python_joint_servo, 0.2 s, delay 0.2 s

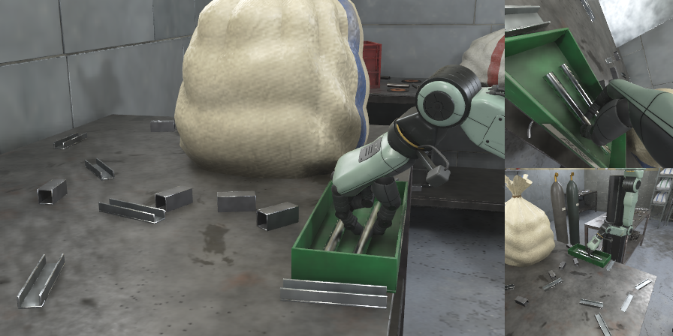R joints 60 -12 126 -13 -75 -23, 236 -376 25, -35 -25 -90, 68 -73 -6, 4, tips 20 40 148, 21 72 150, 8 54 76, -13 51 68. Torso joints 786. Camera 839 339 373, -47 -84 -26, -87 49 -1
arm.servo_j([1.040, -0.211, 2.197, -0.224, -1.310, -0.405])
arm.gripper.move(0.004)
arm.move_thumb(0.020, 0.040, 0.148)
arm.move_index(0.021, 0.072, 0.150)
arm.move_middle(0.008, 0.054, 0.076)
arm.move_ring(-0.013, 0.051, 0.068)
torso.move(0.786)

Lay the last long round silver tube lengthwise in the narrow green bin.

arm.servo_j([1.042, -0.212, 2.195, -0.221, -1.306, -0.407])
arm.gripper.move(0.007)
arm.move_thumb(0.020, 0.038, 0.148)
arm.move_index(0.021, 0.075, 0.150)
